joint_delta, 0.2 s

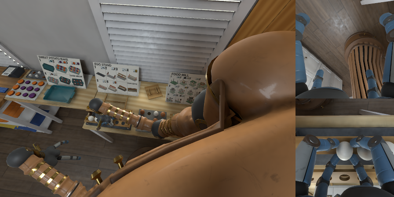R joints -9 11 -28 95 5 -104 34, 527 45 87, 0 0 -100, 100 6 0, 42, tips 0 -32 178, 31 -1 179, 1 30 179, -30 -1 178. L joints -3 -6 27 119 3 -113 127, 435 418 131, 0 0 -100, 86 -50 0, 195, tips 0 110 179, 110 0 179, 0 -110 179, -110 0 179. Torso joints 562. Base. Camera 90 -36 990, 42 -28 -86, -56 -83 0

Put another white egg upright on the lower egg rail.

R500500500500500500500505t500498500i502500500m500502500r497500500 B500500500
